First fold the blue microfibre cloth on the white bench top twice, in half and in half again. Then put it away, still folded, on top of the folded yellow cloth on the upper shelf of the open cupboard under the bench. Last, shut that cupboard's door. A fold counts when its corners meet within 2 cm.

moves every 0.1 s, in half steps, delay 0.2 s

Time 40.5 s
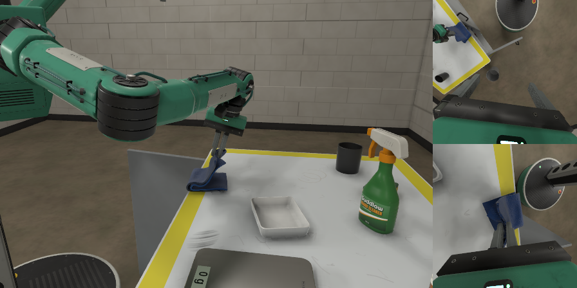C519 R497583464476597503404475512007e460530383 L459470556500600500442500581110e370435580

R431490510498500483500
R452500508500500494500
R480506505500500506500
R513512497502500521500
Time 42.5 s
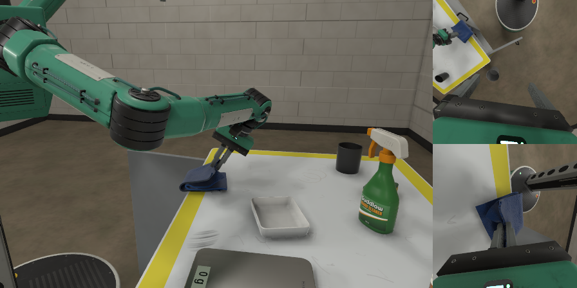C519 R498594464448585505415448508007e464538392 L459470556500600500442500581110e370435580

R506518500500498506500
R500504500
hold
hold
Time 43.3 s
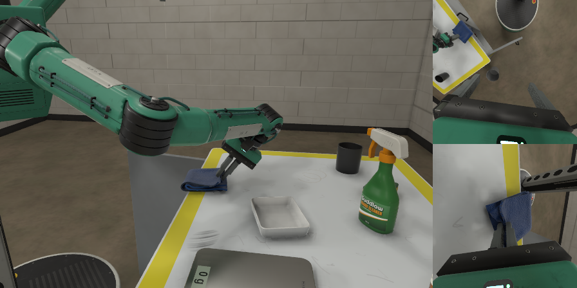C519 R501601464441581504419441506009e465542399 L459470556500600500442500581110e370435580

R510474501
R516464496499500498504
R509468490499502489500
R498476485498504479505
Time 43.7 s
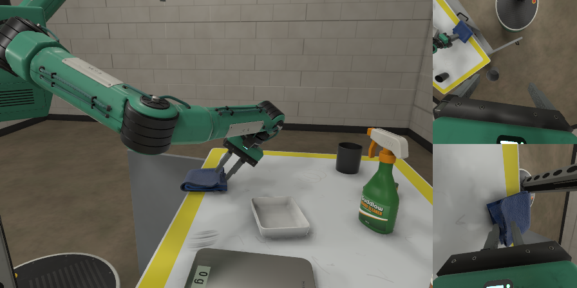C519 R503598464442581505419442506026e466541399 L459470556500600500442500581110e370435580

R489480478496504470500
R488480476497504466505
R490480476495504465500
R491480479495504465504
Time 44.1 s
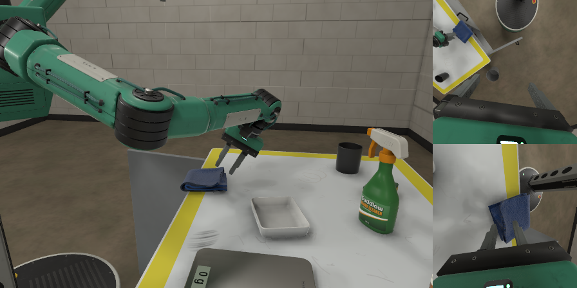C519 R504593461453588504412453508035e464536392 L459470556500600500442500581110e370435580

R491482481496504470500
R492482483498502477500
R494488490499500487500
R495494496499500496500
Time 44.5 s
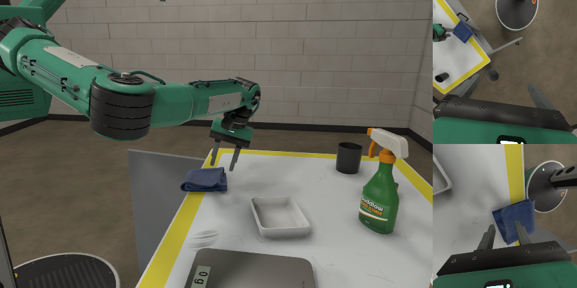C519 R502589456477597503403477512044e458528381 L459470556500600500442500581110e370435580

hold
R498498501
R496500505501500498479
R494512521500500492500
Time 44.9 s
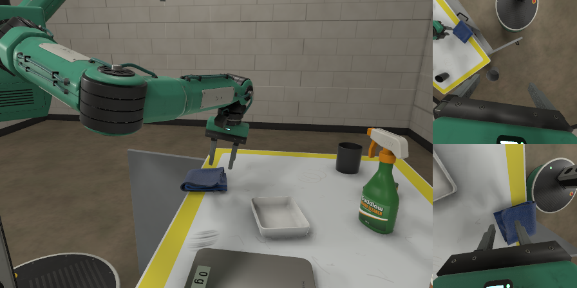C519 R502588455483598502402482512044e457526378 L459470556500600500442500581110e370435580

R490524537497500487468
R489536547497500482500
R494540546498500479500
R500542529498500483500
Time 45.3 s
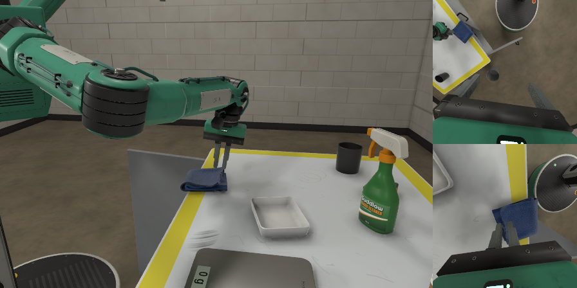C519 R501591459488599502402487512002e457528380 L459470556500600500442500581110e370435580

R509536511499500489500
R513524499
R507508491
R494484476
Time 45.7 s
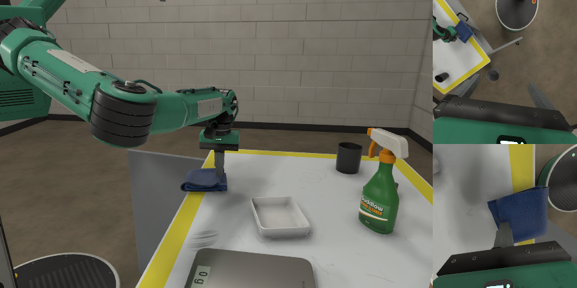C519 R502600465499600500401499513000e459533383 L459470556500600500442500581110e370435580

R482466460
R477474450
R480498451
R495518465
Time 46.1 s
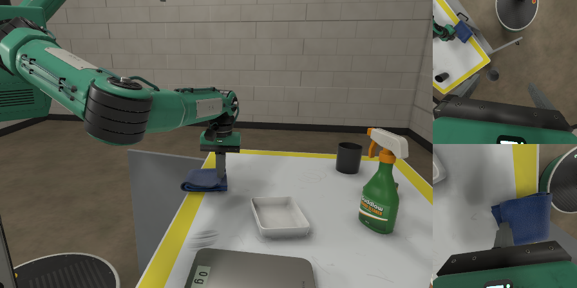C519 R501598461500600500401500513000e456529379 L459470556500600500442500581110e370435580

R509526484
R514516495
R508498494499500498519
R497466489499500489500
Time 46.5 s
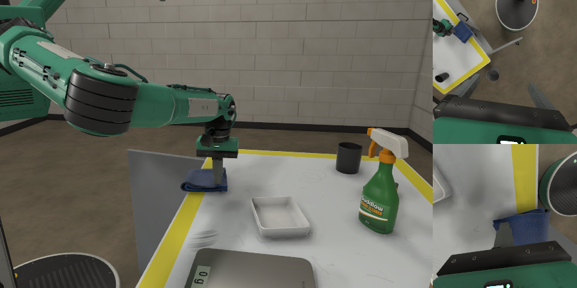C519 R500600453500600501401500513000e453525375 L458470556500600500442500581110e370435580

R486442482497500482530
R484440477496500478500
R483454479496500476500
R489476487498500485500
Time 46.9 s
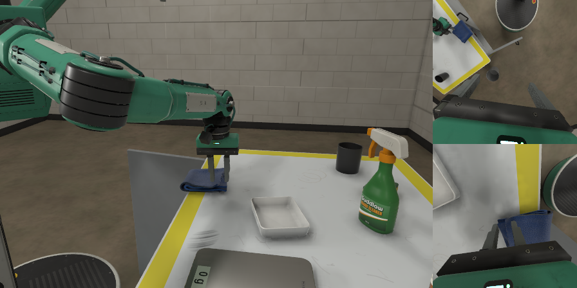C519 R501596451506600499401506513039e451521372 L459470556500600500442500581110e370435580

R495490496
hold
hold
R501498502501500511500
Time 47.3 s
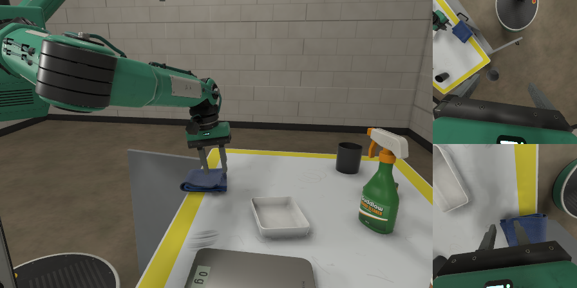C519 R499590448517598498402518512040e448514368 L458470556500600500442500581110e370435580

R507500504504500524500
R512500503504500530500
R511500505505500533500
R511500505505500533500
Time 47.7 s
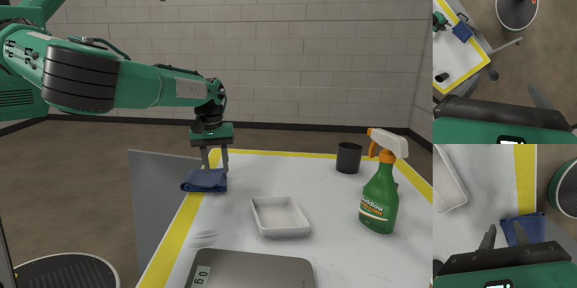C519 R500590448509600499401509513040e449516369 L458470556500600500442500581110e370435580

R511500505505500535500
R509500505505500535500
R509500507505500533492e529532539
R504504507505500533500
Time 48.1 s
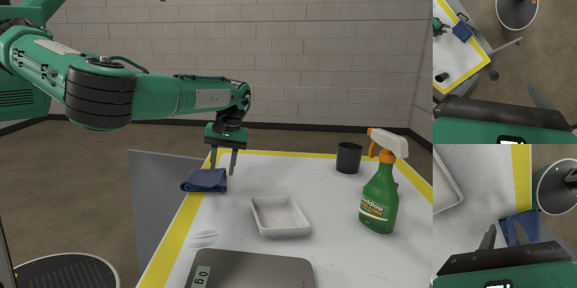C519 R503590449484599502402484512040e454524375 L459470556500600500442500581110e370435580

R498506508505500535482
R493510509503500534500
R492512508504500532493
R492512508505500528500
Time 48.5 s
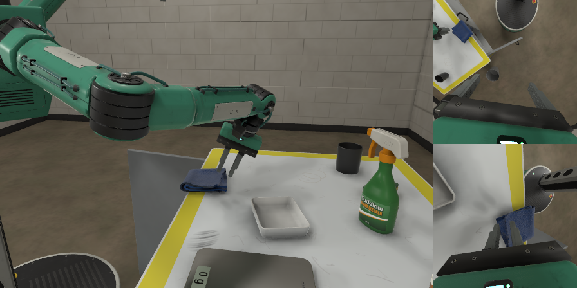C519 R504591450459591506409459511022e459530383 L459470556500600500442500581110e370435580

R492510506504500524500
R495504505502500515500
hold
hold
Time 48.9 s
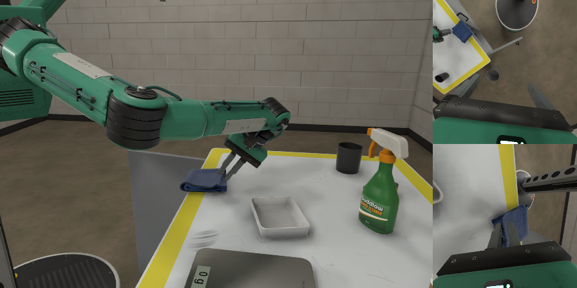C519 R503594452442581508419442510015e463536390 L459470556500600500442500581110e370435580

hold
R492508500
R485520500
R484522500
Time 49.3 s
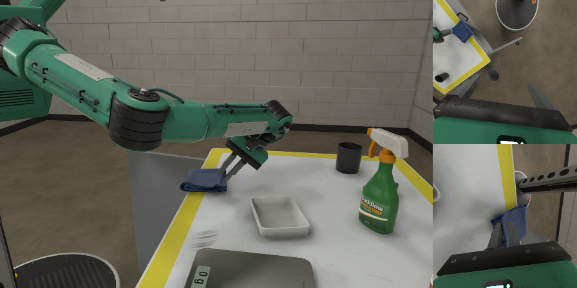C519 R503594452439579508422438509015e463537391 L459470556500600500442500581110e370435580

R485514502
R485512502
R485512502
hold
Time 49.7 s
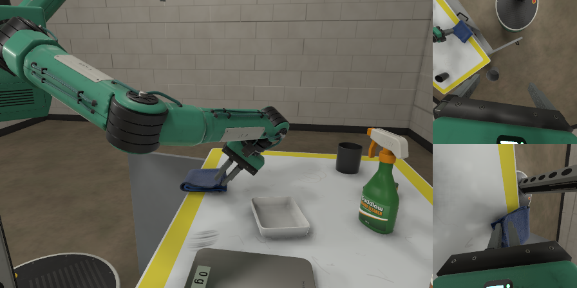C519 R501599452439579508422438510015e462538390 L459470556500600500442500581110e370435580

R496500501
hold
R498498501498500499496
hold
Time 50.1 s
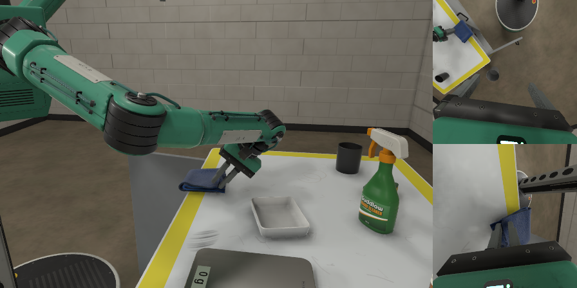C519 R499601452439579508422438510015e461539390 L459470556500600500442500581110e370435580

hold
hold
R498496499501500498497
hold
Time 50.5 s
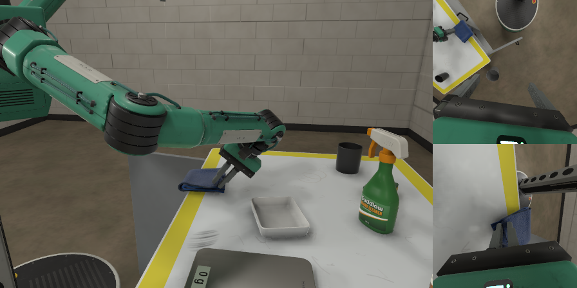C519 R499601452439579507422438510011e462539390 L459470556500600500442500581110e370435580

R498496499500500500497
hold
hold
hold
